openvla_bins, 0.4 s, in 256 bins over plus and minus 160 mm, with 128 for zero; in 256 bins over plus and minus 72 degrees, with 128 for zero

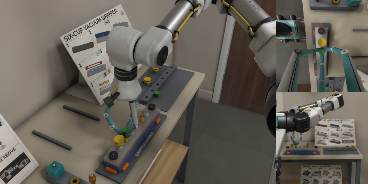R -38 120 805, -3 80 59, -52 -52 68, 10, tips 0 -11 199, 11 6 199, -9 5 199. Base. Camera 659, -2 -81 -59

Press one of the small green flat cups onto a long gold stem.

128 134 131 128 128 128 0 128 128 128 128 128 128 128 128 128 128 128 128
